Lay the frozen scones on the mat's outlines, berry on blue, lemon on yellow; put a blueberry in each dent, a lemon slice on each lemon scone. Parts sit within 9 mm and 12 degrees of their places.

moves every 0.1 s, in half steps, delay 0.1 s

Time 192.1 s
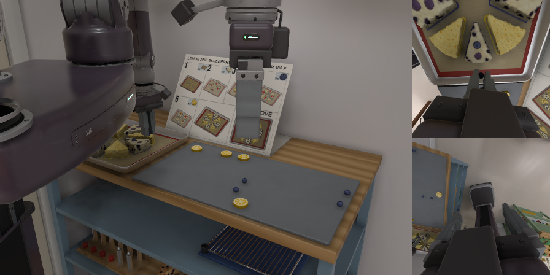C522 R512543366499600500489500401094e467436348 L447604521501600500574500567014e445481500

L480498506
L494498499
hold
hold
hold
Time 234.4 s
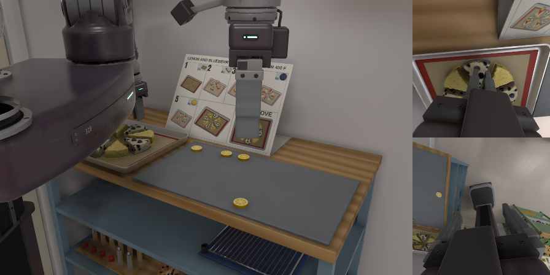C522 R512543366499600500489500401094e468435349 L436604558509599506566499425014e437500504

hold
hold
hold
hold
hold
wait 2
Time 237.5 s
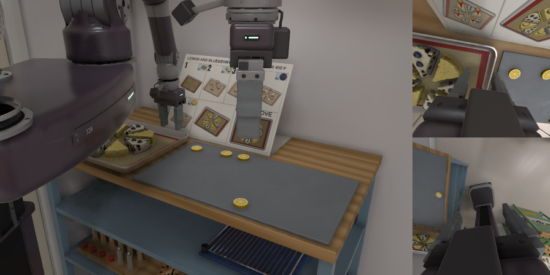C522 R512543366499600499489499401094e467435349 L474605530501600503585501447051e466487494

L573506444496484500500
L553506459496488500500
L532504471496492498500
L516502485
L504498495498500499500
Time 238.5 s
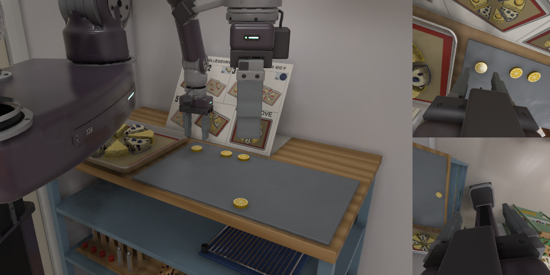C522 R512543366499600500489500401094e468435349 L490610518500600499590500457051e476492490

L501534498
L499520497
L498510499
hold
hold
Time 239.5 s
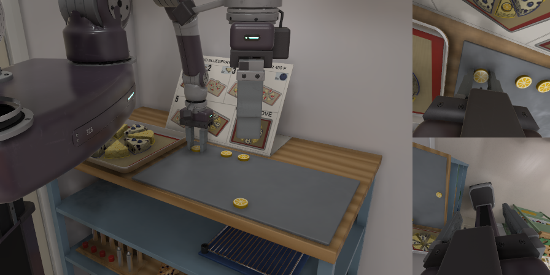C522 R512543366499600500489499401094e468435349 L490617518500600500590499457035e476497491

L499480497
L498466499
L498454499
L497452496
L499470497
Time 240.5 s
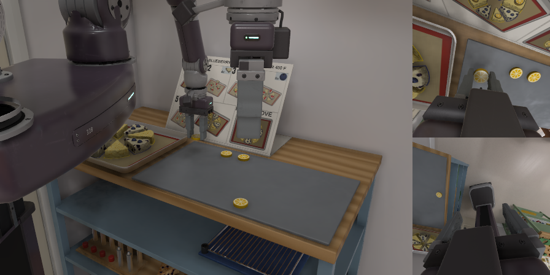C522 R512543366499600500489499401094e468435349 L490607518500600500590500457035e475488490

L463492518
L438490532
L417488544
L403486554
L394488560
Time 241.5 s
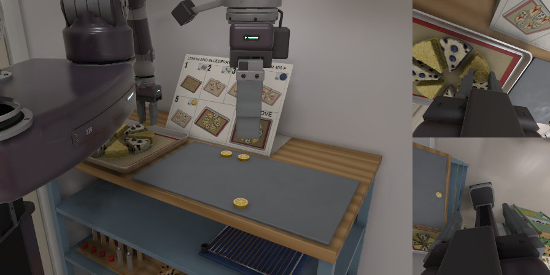C522 R512543366499600500489500401094e468435349 L442604546501600500590499457035e443493501

L392504559
L403504554
L421502544
L443502531
L465502519
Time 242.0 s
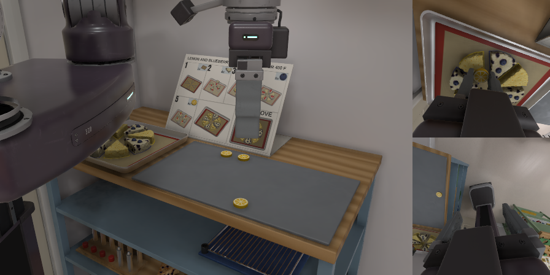C522 R512543366499600500489500401094e468435349 L418605559500600500590500457035e430506505

L485498508
L496498503
L501498498
hold
L501500498
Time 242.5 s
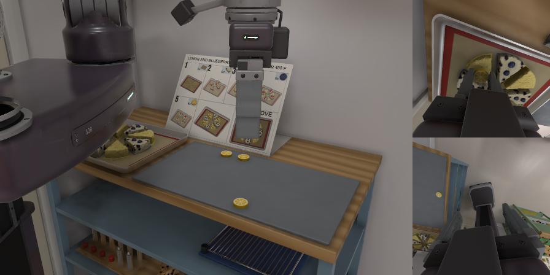C522 R512543366499600500489500401094e468435349 L416605561500600500590501457035e429508505

L501518498
L501534498500502500500
L501530498
L500516500501500498514
L501504498501500498509
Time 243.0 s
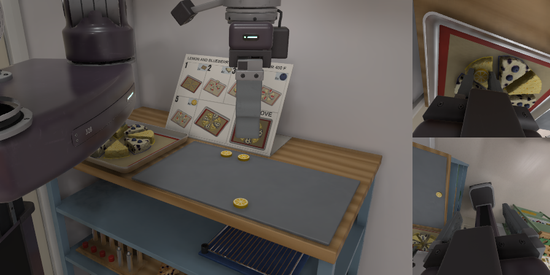C522 R512543367499600500489499401094e468435349 L416611561500600500590500456049e429515505

hold
hold
hold
L501498498500500500505
hold
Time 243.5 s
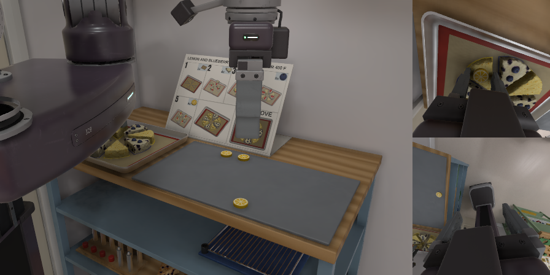C522 R512543366499600500489500401094e468435349 L416612561500600500590499456044e429515505

hold
hold
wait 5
L504476497
L513458500
L548462501
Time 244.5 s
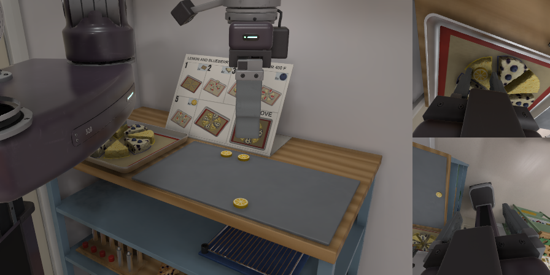C522 R512543366499600500489499401094e468435349 L417607561500600500590500456044e429511505

L587472499499500502500
L612480487
L621488469500500500507
L619492455
L617492445
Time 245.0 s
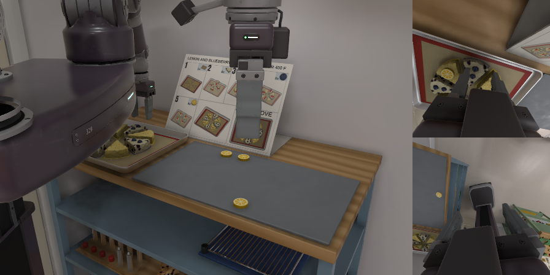C522 R512543366499600499489499401094e468435349 L446603556499600501590501456051e446498504

L612492438
Re499500502 L609494430e568462484
L604498426
L601498422
L598498416
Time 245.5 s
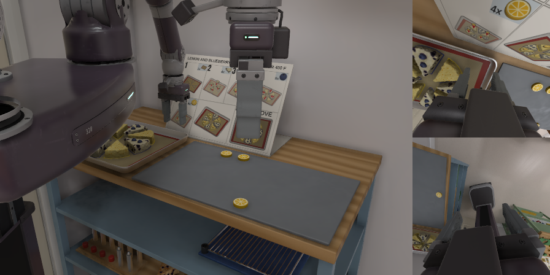C522 R512543366499600499489499401094e467435349 L476602537499600501590501456051e465488498

L593498412
L588500409
L583500405
L580502398
L575502394498498499500
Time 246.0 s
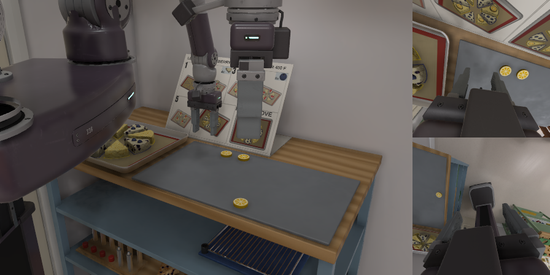C522 R512543366499600500489499401094e468435349 L501603512499600501590501456051e484483485

L568502391
L561502387
L552502383
L546502380
L536504378
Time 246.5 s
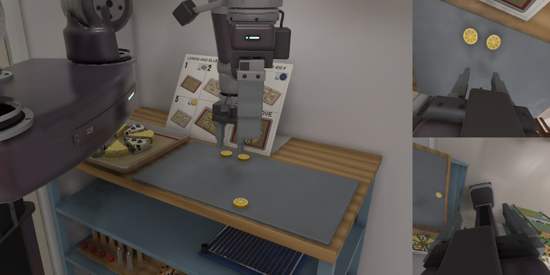C522 R512543366499600500489499401094e468435349 L517604480499600501590501457051e499481467

L526504375
L516504373
L505504374
L494504386
L488504405e509504426
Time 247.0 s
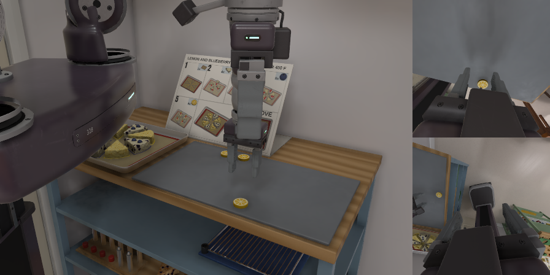C522 R512543366499600500489499401094e467435349 L521605447500600500590500457051e507480444

L486504431e500504445
L488502456500500500500e498504463
L492500479e498502481
Le499502493
hold
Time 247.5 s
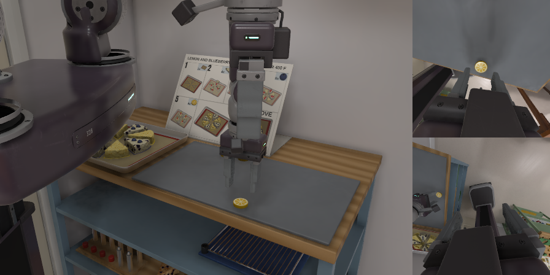C522 R512543366499600500489500401094e467435349 L519606436500600500590500457051e507480435

hold
hold
hold
L496498500
hold
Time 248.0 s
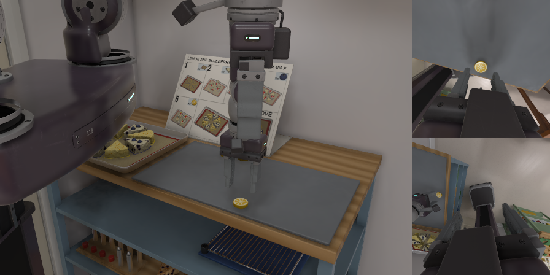C522 R512543366499600500489500401094e467435349 L518606436500600500590500457051e507480435

hold
L498500499
hold
hold
L496522498
L496544498e527542504
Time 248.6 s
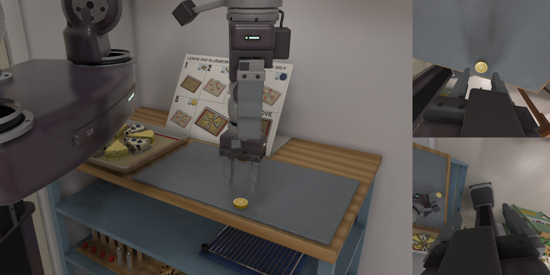C522 R512543366499600500489500401094e467435349 L518607436500600500590500457051e507483435

L498544499e530542503
L500534500e521534501
L498522499e513522500
L496510498e507510499
Le502504501
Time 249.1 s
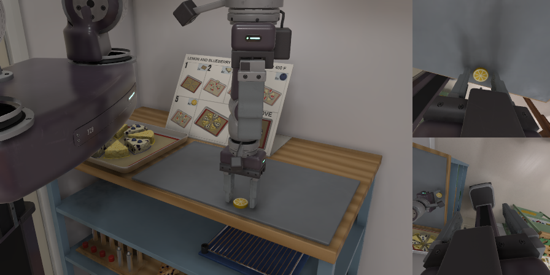C522 R512543366499600500489500401094e467435349 L518617436499600500590501457051e513491436

hold
hold
L500498500500500500481
hold
hold
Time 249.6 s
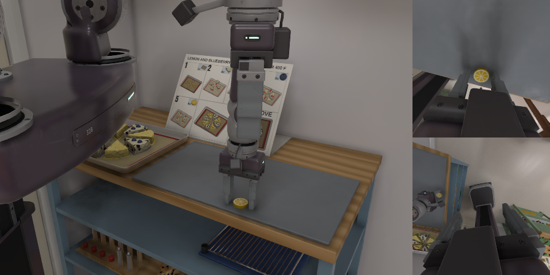C522 R512543366499600500489500401094e467435349 L518617436500600500590500457036e513491436

hold
L498496499
Re498500499 L498482499500500500496e506484501
Re499502502 L498466499e506468501
Re501502498 L498456499e498458499
Re499502502 L498454499e496456498
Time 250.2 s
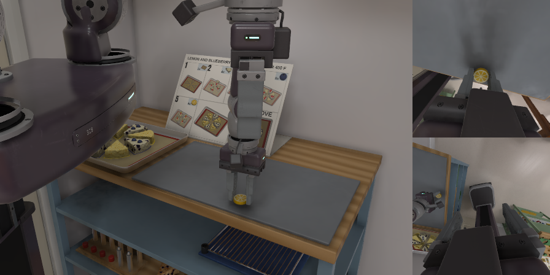C522 R512543366499600500489499401094e467435349 L518612437500600500590500457035e513484436

L496470498e496472498
Le498490499
hold
L501498498
L501498503
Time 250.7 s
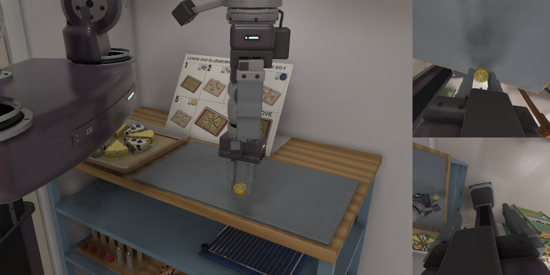C522 R512543366499600500489500401094e467435349 L518607436500600500590500457035e512481436

L501494521
Re500502500 L499492544e506494543
L492490576e499492572
Re502502501 L483488600e488490594
L470488614e474490605
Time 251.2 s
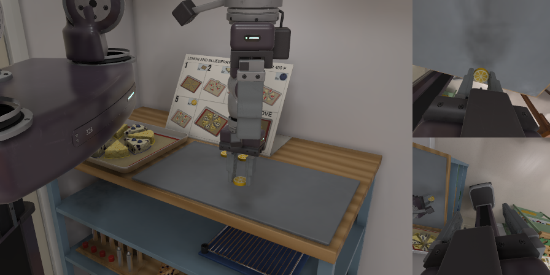C522 R512543366499600500489500401094e467435349 L518606450500600500590500457035e511479451

Re504500502 L452490619e457492608
Re502502501 L439490615e446492605
L429492608500500500500
L420492602
L410494595
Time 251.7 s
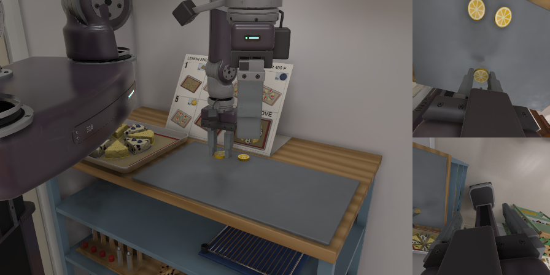C522 R512543366499600500489500401094e467435349 L503603482500600500590500457035e495477480

L405494592
L399494587
L393494580
L387494570
L382496561
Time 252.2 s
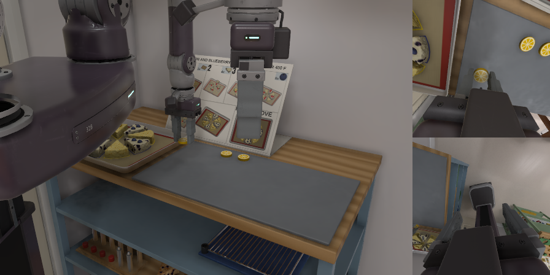C522 R512543366499600500489500401094e467435349 L475603504500600500590500457035e469477498

L376498551e384504524
L372498541500500500500e387508510
L373500528
L382502510
L396506495
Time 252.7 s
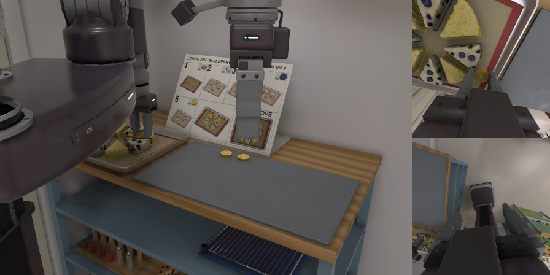C522 R512543366499600500489500401094e467436348 L440604515500600499590499457035e438478503

L424506488
L455504487
L480500491
hold
L500498496
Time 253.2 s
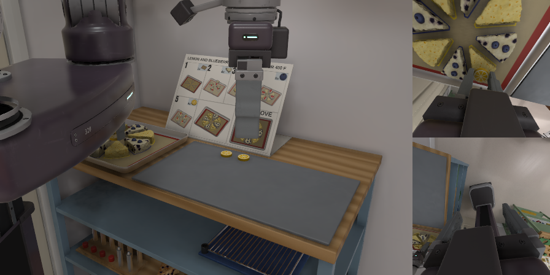C522 R512543366499600500489500401094e467436349 L426605513500600500590500457035e429479501

hold
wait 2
L501498498
L503498499
hold
hold
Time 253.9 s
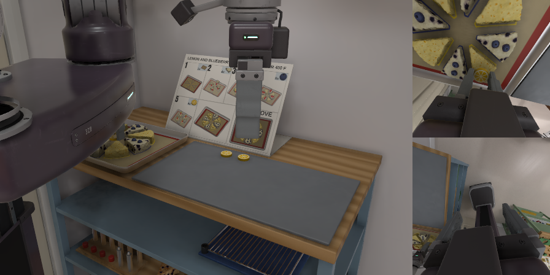C522 R512543366499600500489500401094e467436349 L426605513500600500590500457035e429479501

hold
L500518496
L502536496
L500530500
L500514500503500499514
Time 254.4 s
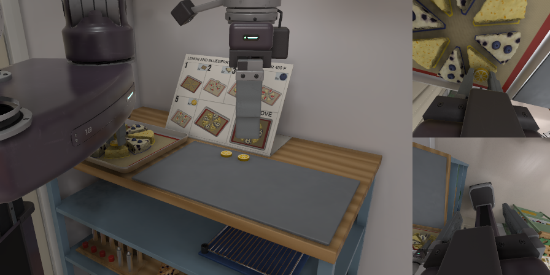C522 R512543366499600500489500401094e467436349 L426611513500600499590500457035e429485503

L501504498503500499509
hold
L499498497
hold
hold
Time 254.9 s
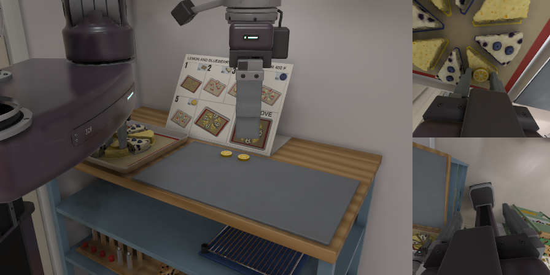C522 R512543366499600500489500401094e467436349 L426612513500600500590500457044e428486503

hold
L506478501
L520460505500496500500
L556464518500486500500
L593476529500478500500
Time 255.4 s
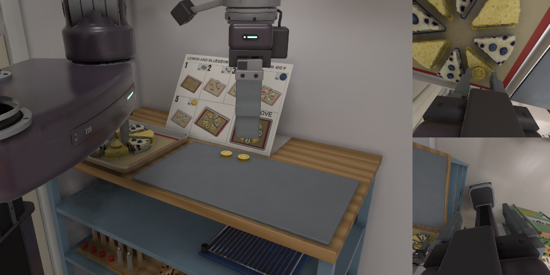C522 R512543366499600500489500401094e467436349 L432606515500600501592500461044e434480502

L619484530498474499500
L632490525498472499508
L635494514500472500500
L636494503500472500500
L635498491501472498500
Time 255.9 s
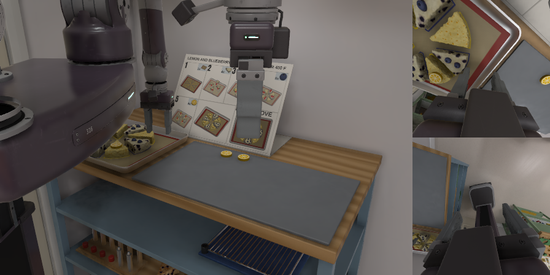C522 R512543367499600499489499401094e467435349 L467603521499600500599501486052e463479502

L637500483501472498500
L635502473501472498500
L628506464499470497500
L616510458499470497500
L597508455501474498500
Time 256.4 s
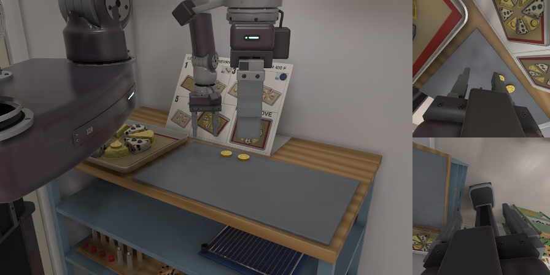C522 R512543366499600500489499401094e467435349 L502605513499600500599501514052e489483492

L569506462501480498500
L541504475500488496500
L518502486499494497500
hold
hold
